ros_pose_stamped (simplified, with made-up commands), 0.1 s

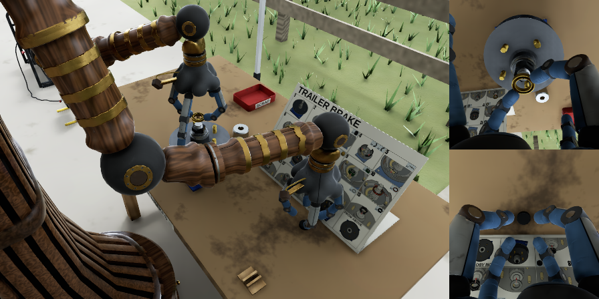R 545 -468 64, 0 0 -100, 71 70 0, 53, tips 0 -36 178, 36 0 179, 0 37 178, -37 0 179. L 443 -97 204, 0 0 -100, -60 80 0, 33, tips 0 26 163, 130 0 169, 0 -26 163, -130 0 169. Base. Camera 22 -794 797, 45 60 -66, 81 -59 0
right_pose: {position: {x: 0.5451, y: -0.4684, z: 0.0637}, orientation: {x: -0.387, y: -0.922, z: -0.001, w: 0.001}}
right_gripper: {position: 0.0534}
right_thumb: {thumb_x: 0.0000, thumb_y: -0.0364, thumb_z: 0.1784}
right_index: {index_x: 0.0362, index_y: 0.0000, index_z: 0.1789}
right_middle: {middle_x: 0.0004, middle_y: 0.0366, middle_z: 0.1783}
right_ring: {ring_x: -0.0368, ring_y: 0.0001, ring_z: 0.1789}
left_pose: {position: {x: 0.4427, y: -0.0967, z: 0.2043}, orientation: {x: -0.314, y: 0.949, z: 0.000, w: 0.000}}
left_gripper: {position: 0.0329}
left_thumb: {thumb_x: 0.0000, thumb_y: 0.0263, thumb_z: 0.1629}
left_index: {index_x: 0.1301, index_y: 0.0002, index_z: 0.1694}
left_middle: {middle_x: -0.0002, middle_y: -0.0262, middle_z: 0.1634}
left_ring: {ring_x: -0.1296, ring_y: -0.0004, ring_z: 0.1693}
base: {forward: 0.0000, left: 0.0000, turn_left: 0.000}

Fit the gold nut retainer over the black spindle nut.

right_pose: {position: {x: 0.5452, y: -0.4684, z: 0.0637}, orientation: {x: -0.387, y: -0.922, z: -0.001, w: 0.001}}
right_gripper: {position: 0.0535}
right_index: {index_x: 0.0363, index_y: 0.0000, index_z: 0.1789}
right_ring: {ring_x: -0.0362, ring_y: 0.0001, ring_z: 0.1789}
left_pose: {position: {x: 0.4432, y: -0.0963, z: 0.1986}, orientation: {x: -0.314, y: 0.949, z: 0.000, w: 0.000}}
left_gripper: {position: 0.0176}
left_thumb: {thumb_x: 0.0000, thumb_y: 0.0241, thumb_z: 0.1617}
left_index: {index_x: 0.1309, index_y: 0.0002, index_z: 0.1690}
left_middle: {middle_x: -0.0002, middle_y: -0.0228, middle_z: 0.1617}
left_ring: {ring_x: -0.1304, ring_y: -0.0004, ring_z: 0.1690}
base: {forward: 0.0000, left: -0.0001, turn_left: 0.000}
